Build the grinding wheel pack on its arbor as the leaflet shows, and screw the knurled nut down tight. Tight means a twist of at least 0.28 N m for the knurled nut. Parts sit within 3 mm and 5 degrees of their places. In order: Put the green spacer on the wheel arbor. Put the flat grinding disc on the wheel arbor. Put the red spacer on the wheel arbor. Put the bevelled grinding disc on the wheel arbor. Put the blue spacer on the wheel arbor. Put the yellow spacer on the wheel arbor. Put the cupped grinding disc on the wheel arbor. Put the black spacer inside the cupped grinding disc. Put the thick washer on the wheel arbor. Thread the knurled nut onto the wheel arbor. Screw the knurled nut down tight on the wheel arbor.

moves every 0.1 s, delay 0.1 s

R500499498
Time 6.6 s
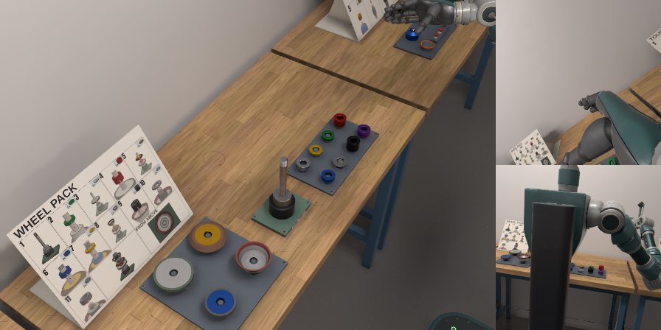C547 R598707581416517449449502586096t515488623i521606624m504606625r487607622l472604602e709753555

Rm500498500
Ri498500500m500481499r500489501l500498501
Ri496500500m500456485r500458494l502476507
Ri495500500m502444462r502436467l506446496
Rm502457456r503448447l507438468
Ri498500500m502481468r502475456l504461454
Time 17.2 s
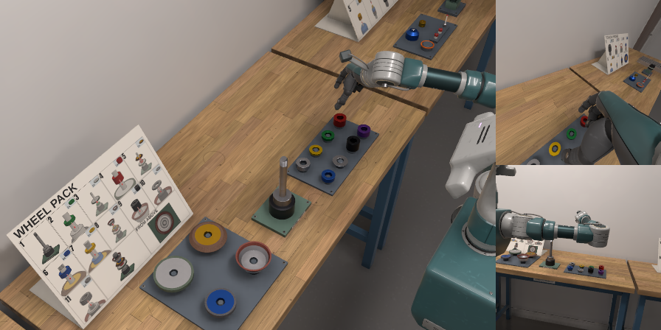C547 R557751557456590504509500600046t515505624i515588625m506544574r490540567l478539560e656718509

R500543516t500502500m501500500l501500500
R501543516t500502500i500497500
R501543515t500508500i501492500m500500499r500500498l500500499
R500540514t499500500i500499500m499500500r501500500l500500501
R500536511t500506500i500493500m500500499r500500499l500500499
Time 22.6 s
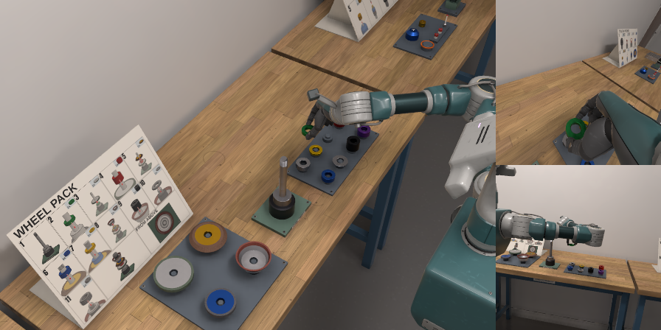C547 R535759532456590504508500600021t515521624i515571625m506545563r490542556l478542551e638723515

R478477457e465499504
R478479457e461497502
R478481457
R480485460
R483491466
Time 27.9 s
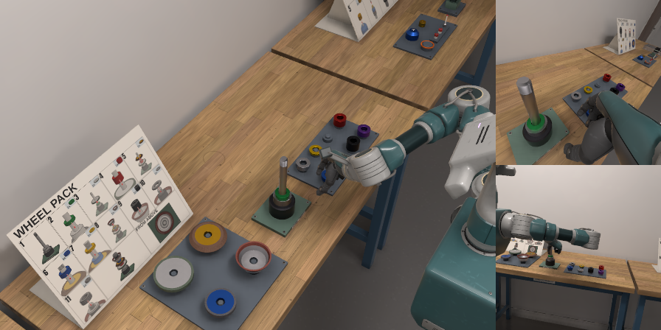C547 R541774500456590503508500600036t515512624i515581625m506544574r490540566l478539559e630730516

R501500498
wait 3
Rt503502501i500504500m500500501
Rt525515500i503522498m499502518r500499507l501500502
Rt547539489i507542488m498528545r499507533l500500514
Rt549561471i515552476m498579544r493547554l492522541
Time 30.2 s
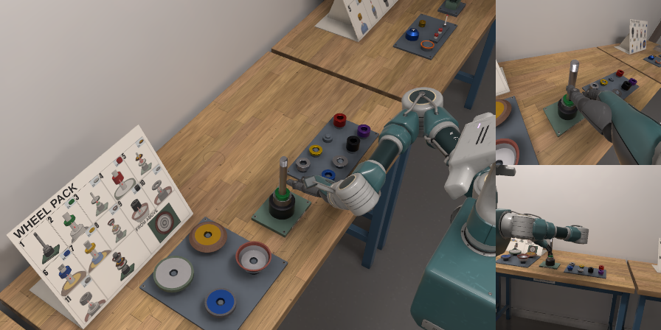C547 R527775475456590499500501600015t569587587i530612619m506621625r480624617l458594604e602730514

R465497465499494500500i499495502m500495502r501491502e451467483
R462497469499493500500r501488502e455466481
R459497472499493500500t499501500i500499500r500503497l500499500e462479478
R457497475499494500500t497502499i500497501m500496501r500496501l501497501
R455498478499494500500t500500499i500500499m500499500r500496501l499500500
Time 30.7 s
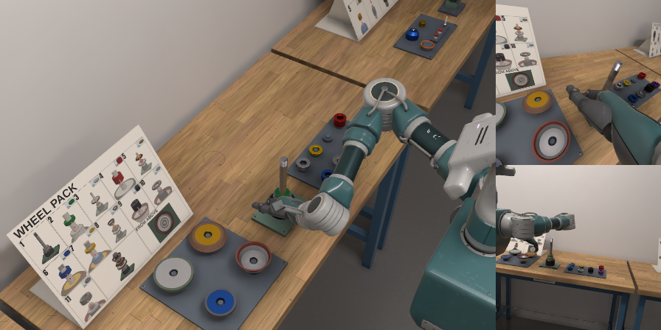C547 R506773458457590492488503599008t568588587i529607621m506614627r481614619l459591605e575715504

R454498481499493500500t501500500i500501500m500501500l500501500
R453499483499493500500
R452499485499494501500i500501500
R451499487499494501500e479510480
R451500490499494501500
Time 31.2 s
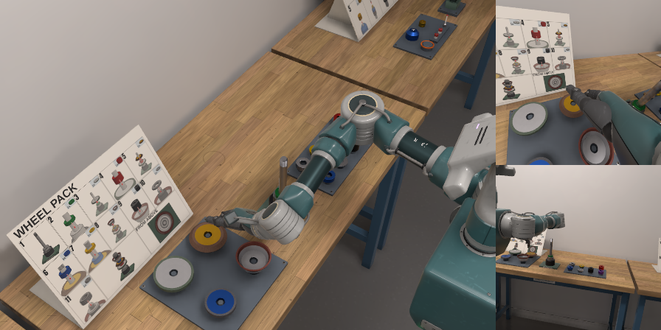C547 R480773449458590486477505597008t569588587i529607620m506615628r481607621l460592605e560715493

R450502493499495501500
R452503495500496501500
R456506496500496501500
R465508498
R478510499500499501500
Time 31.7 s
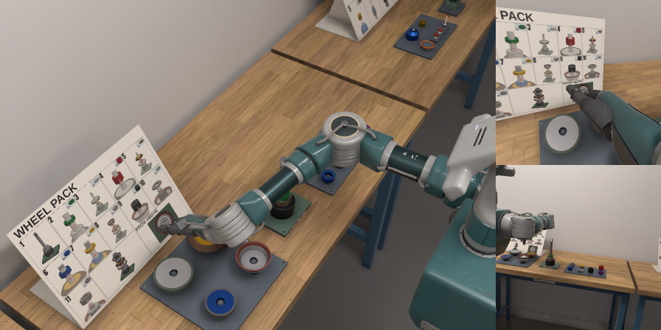C547 R454775446460590481468506595008t569588587i529607620m506615628r481607621l460592605e549719480

R489509500500499501500
hold
hold
hold
hold
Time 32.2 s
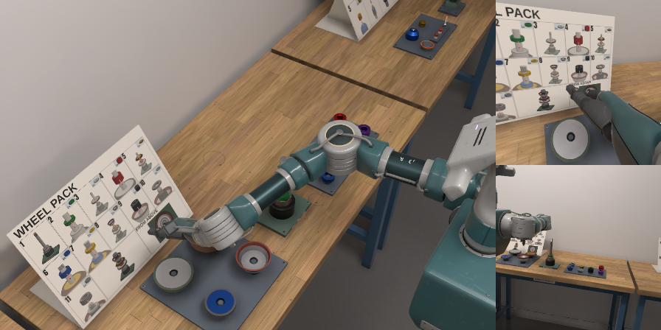C547 R449778446459589480467506594008t569588587i529607620m506615628r481607621l460592605e547722476

hold
R501500500
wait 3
Rt514473511m499510494r504516493l506490503
Rt512473512r504518492l501486503
Rt510472512m499510494r503516493l498484502
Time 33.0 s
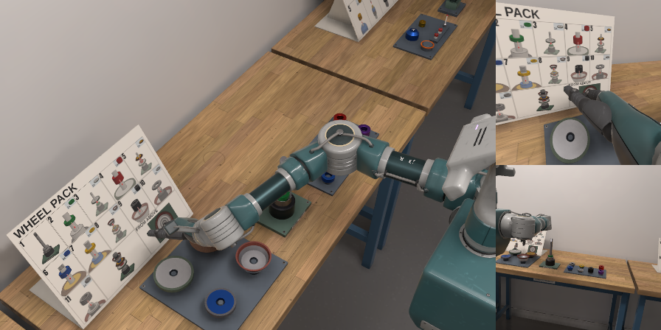C547 R449778446459589480467506594021t576577592i529607620m505619625r483615618l463587607e547722476

Rt505470511m499505497r501508496l498484501
Rt506468507l503485499
Rt503467506l505486499
Rt496466507l505487497
Rt492468505l505487496
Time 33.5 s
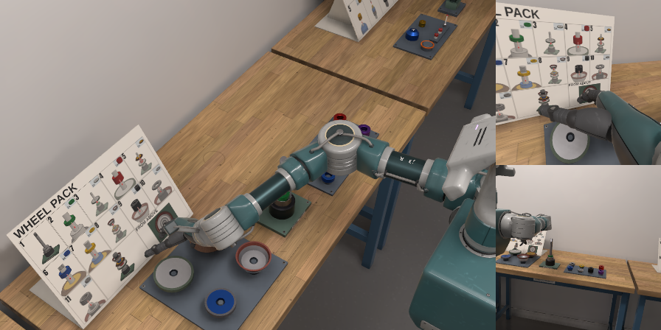C547 R449778446459589480467506594072t585530606i529607620m504627621r485627613l464563607e547722476

Rt491467502l505487495
Rt487468500l505488494
Rt486477501l504488493
Rt484486503l504489493
R501500499t484494505l504490492
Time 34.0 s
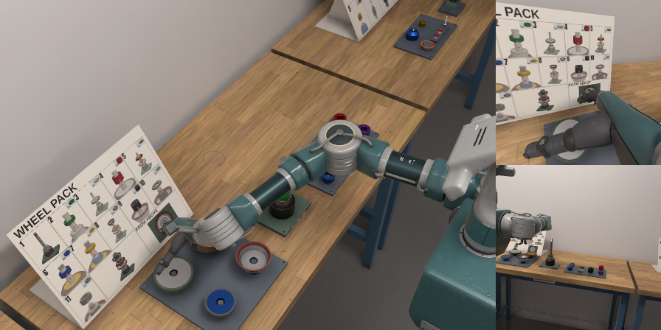C547 R449778446459589480467506594096t567485611i529607620m504627621r485627613l471544599e547722476

R501503499t481498506l503491492
R501507499t478499506l500491491
R501508499t479500505l497491490
R501508499t477501503l496491489
R501508499t478501502l496492489
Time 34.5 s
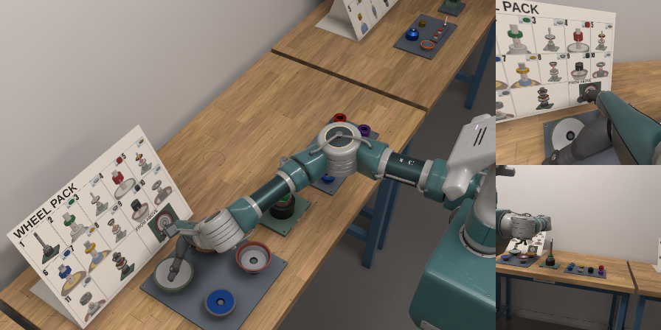C547 R450781446459589480467506594096t536481620i529607620m504627621r485627613l479531584e547723476

R500509499t482501501l497496492
R500508499l497499494e499510497
R501508499l498500495e500512498
R501508499l498501495e502514499
R501508499l498501496e502513499
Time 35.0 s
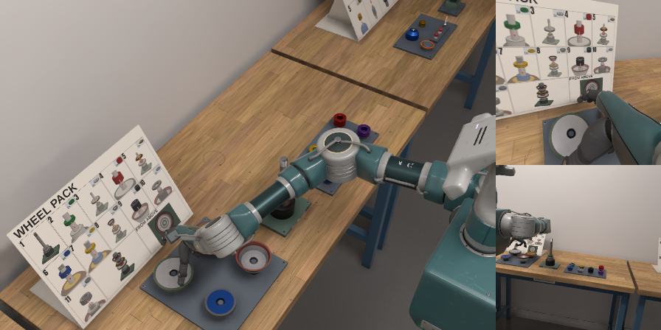C547 R450786446459589480467506594096t515483621i529607620m504627621r485627613l477526571e547727475

R501508499l498501496
R501507499l498502496
R501505499l499502496
Rl499502496
Rl499502496
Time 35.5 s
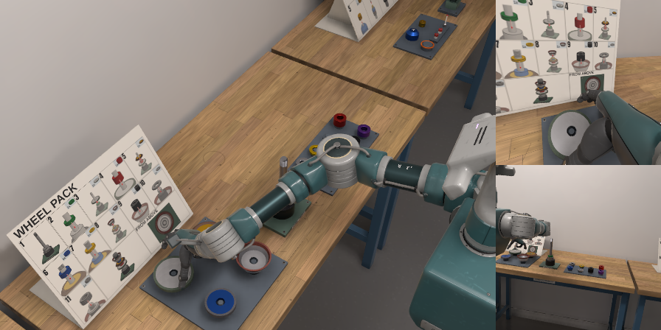C547 R450790446459589480467506594096t515483621i529607620m504627621r485627613l475528564e547731475

Rl499502496
R500500499l498501498
R499505499l498501498e499510496
R499511498l498501498e501518495
R499516499e500516494
R499517499l498502499e500512494
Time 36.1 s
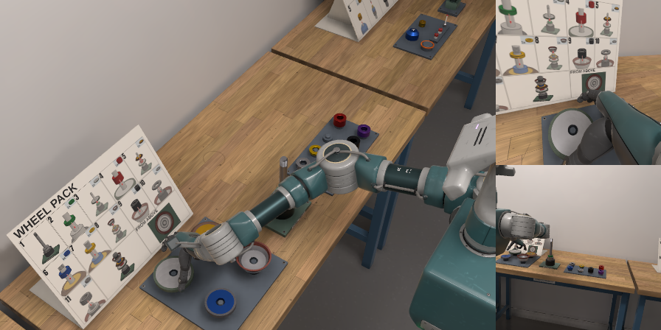C547 R449793446459589480468506594096t515483621i529607620m504627621r485627613l474531558e548735474

R500517499l498502499
R501514498l498502499
R503508496l498502498
R503502495
R503500496l498502498
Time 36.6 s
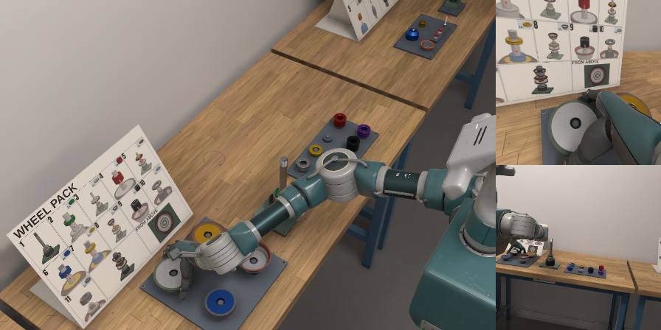C547 R449800445459589480467506594096t515483621i529607620m504627621r485627613l473534556e548740472

hold
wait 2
Rt500510503
Rt498512503
R500499499t497523505
Rt496520504
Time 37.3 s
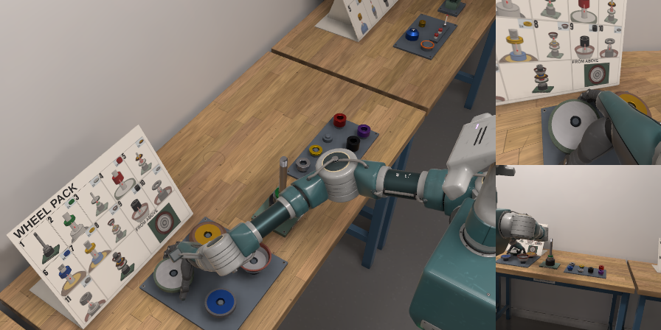C547 R450800445459589480468506594096t515490623i529608620m504627621r485627612l472536554e548740471

Rt498519503
Rt498519502
Rt498521501
Rt497520501i499494502
Rt498518501i499492503
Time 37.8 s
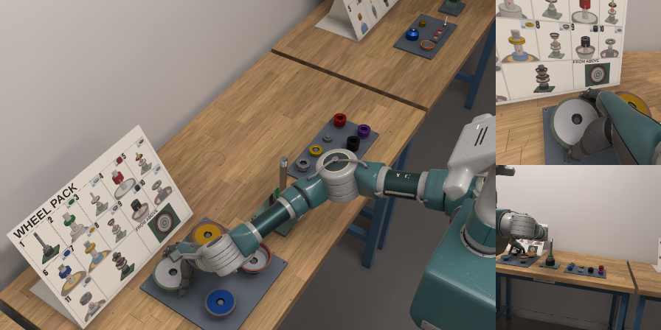C547 R449800444459589480467506594096t510504626i530613618m504627621r485627612l472536554e548740471

Ri498491503
Rt501516501
hold
hold
R502501500
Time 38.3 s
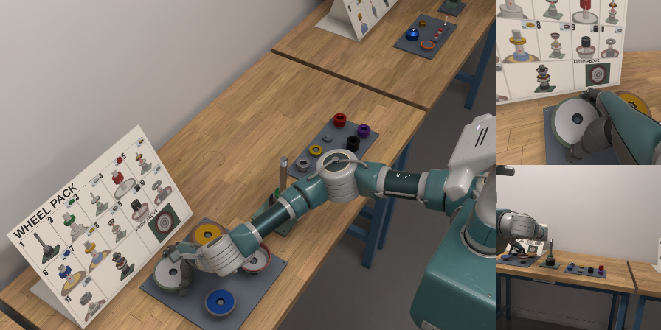C547 R449800444459589480467506594096t508505626i530614618m504627621r485627612l472536554e548740471

R502501498
R503501496
R503500495
R503493496
R503485498
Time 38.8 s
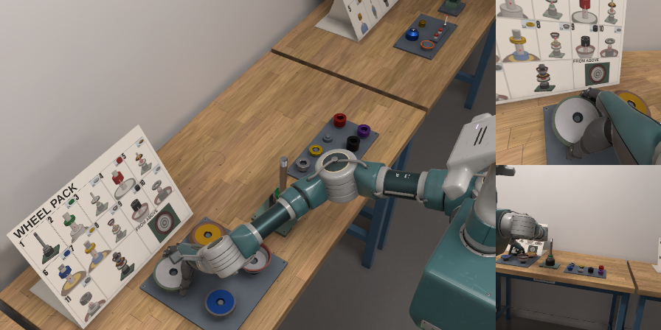C547 R450800443459589480468506594096t508508627i530616617m504627621r485627612l472536554e548740471

R506474504500502500500
R513466509500503500500
R520461515500504501500
R524461518499505500500
R527462521499507500500
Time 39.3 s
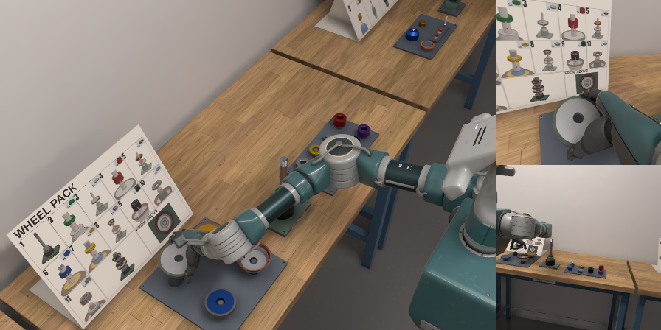C547 R455786446458589482471506596096t506508626i530616617m504627621r485627612l472536554e550732478

R529463522499507500500
R530465523499508500500e519489524
R530467524500508500500e520489523
R531470524500508500500
R533471525499509500500
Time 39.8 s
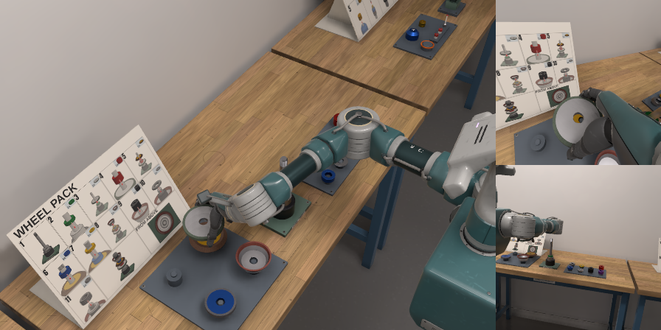C547 R471766459455588486485508599096t506508626i530616617m504627621r485627612l472536554e560724492

R534472526499509500500
R534475527499509500500
R535476527499509500500
R536479527499509500500
R537482528500508500500e536480520
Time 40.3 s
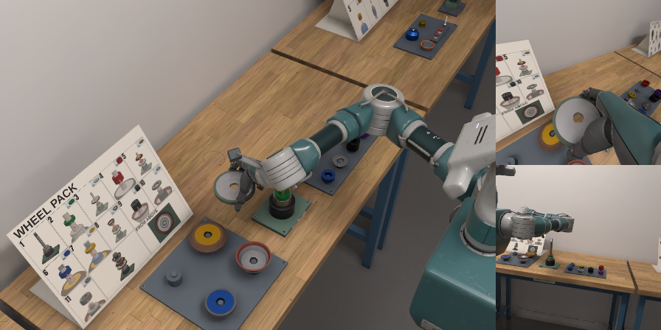C547 R489752474453588492501510600096t506508626i530616617m504627621r485627612l472536554e574718504

R537485529500507500500
R538489530499507500500
R538494530499507500500
R534502526500505500500
R528509520500504499500
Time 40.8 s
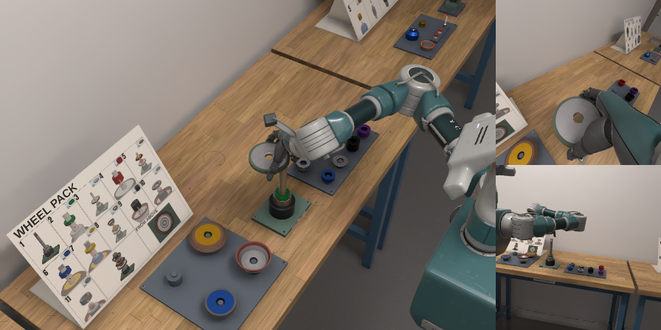C547 R510746491451587497515512598096t506508626i530616617m504627621r485627612l472536554e595712513

R517514512
R506514504500501500500
R501508499
hold
R501499499
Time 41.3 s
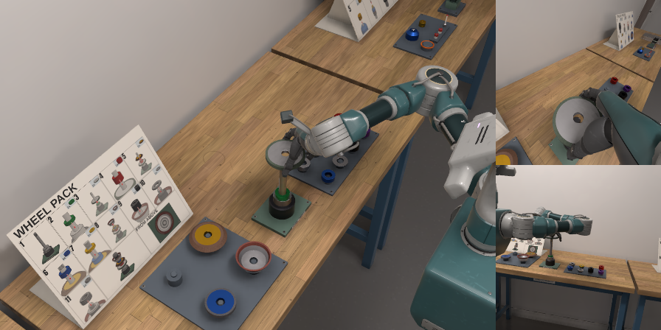C547 R518752497451587499519512597096t506508626i530616617m504627621r485627612l472536554e605715516

hold
hold
R499503498
R498508498
R498510499
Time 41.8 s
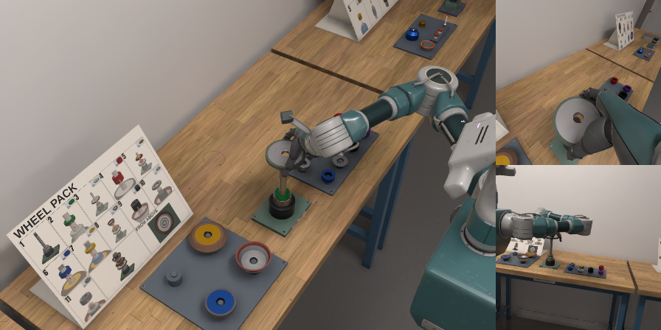C547 R518752497451587499519512597096t506508626i530616617m504627621r485627612l472536554e605716516

R499510499
R501513498
R501518498
R501526499
R501534499
